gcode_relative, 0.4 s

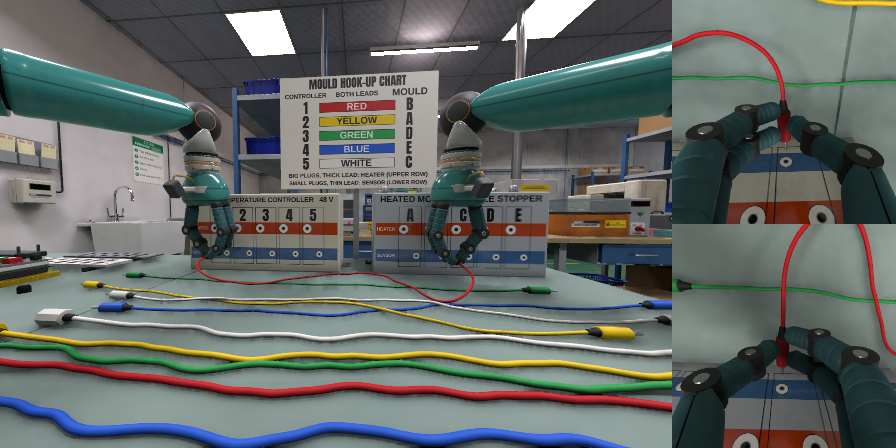R 594 -180 54, 8 0 -100, -6 100 -1, 4, tips 0 -12 145, 12 9 147, -12 9 147. L 605 281 57, 9 0 -100, 11 99 1, 4, tips 0 11 146, 12 -11 147, -12 -10 147. Base. Camera 183 6 128, 100 6 -5, 6 -100 0

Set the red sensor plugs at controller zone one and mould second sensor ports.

T1 G91 G1 X10.6 Y-0.1 Z-3.4 A0.0 B0.0 C0.0 S0.0
T2 G91 G1 X11.3 Y-0.1 Z-3.9 A0.0 B0.0 C0.0 S0.0
